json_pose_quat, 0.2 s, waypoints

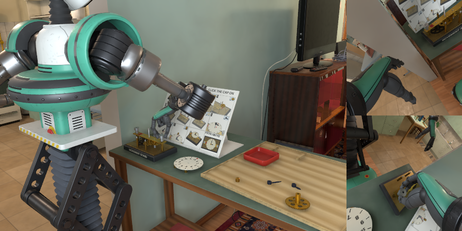R 407 23 920, 1 -1 -100, -44 90 -1, 16, tips 16 33 124, 24 65 125, 7 63 125, -10 43 56, -22 41 51. L 229 382 941, 0 1 -100, -100 0 0, 96, tips 15 12 123, 21 -106 124, 4 -106 125, -13 -107 122, -28 -104 102. Base. Camera -470 -890 1390, 69 66 -29, 68 -73 -5
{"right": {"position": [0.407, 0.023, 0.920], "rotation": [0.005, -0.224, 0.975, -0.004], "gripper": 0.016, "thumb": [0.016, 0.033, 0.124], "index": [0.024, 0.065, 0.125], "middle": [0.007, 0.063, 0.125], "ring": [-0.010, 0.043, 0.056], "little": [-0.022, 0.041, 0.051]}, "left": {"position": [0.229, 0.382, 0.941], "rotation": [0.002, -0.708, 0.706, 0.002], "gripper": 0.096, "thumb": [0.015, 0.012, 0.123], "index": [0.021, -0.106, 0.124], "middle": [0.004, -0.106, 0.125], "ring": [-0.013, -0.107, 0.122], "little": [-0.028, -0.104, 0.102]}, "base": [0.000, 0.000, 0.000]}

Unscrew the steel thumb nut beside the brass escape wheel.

{"right": {"position": [0.407, 0.023, 0.922], "rotation": [0.004, -0.449, 0.893, -0.007], "gripper": 0.001, "thumb": [0.016, 0.048, 0.118], "index": [0.022, 0.055, 0.123], "middle": [0.006, 0.058, 0.123], "ring": [-0.010, 0.044, 0.055], "little": [-0.021, 0.041, 0.051]}, "left": {"position": [0.229, 0.381, 0.941]}}
